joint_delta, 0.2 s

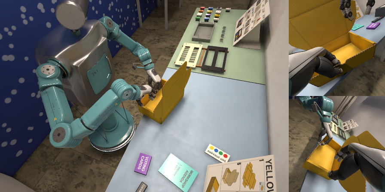R joints 75 44 -56 112 81 -70 -6, 498 -108 944, 3 5 -100, 41 91 6, 46, tips 15 17 124, 21 77 125, 4 77 125. L joints 37 28 -40 124 31 -81 48, 461 59 833, -8 -33 -94, -97 24 0, 0, tips 15 -40 124, 23 -51 124, 4 -52 125. Torso joints 231. Base. Camera 763 -569 1590, -33 57 -75, 91 39 -11

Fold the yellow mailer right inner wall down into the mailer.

R538509531530488482600501t500500500i500500500m500500500 L495495497509481489518500t504469484i497512495m501516491 B500500500
